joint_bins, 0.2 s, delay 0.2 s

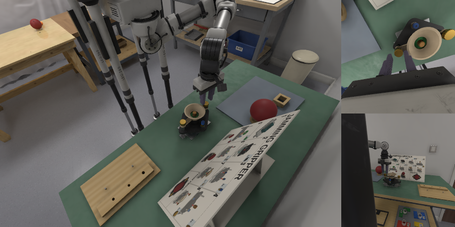R joints -64 108 84 128 72 84 -54, 611 -13 126, 0 1 -100, -17 -99 -1, 31. Torso joints 624. Base. Camera 887 -409 618, -51 38 -77, 67 73 -9

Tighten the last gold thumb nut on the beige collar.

129 129 128 126 125 129 40 71 126 128 128 128
